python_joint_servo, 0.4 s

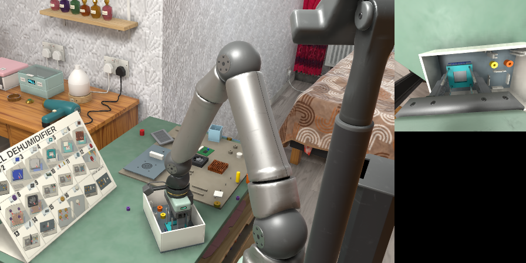R joints 39 32 17 131 -27 20 -47, 381 -154 45, 0 0 -100, 74 -67 0, 59. Torso joints 480. Base. Camera -114 744 921, 39 -79 -47, -88 -46 5
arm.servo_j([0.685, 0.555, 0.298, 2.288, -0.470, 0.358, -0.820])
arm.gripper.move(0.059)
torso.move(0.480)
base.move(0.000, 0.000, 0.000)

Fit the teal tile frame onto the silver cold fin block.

arm.gripper.move(0.074)
